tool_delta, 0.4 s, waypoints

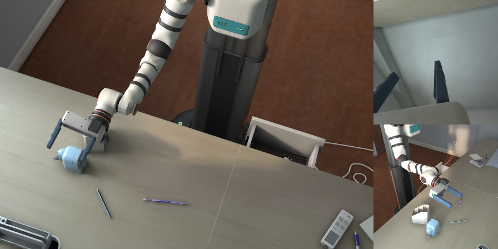R -220 1414 780, -35 14 -93, 93 14 -33, 96. Camera 1689, 6 84 54, 100 -7 0

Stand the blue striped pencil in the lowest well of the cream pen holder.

R554523509481554496500
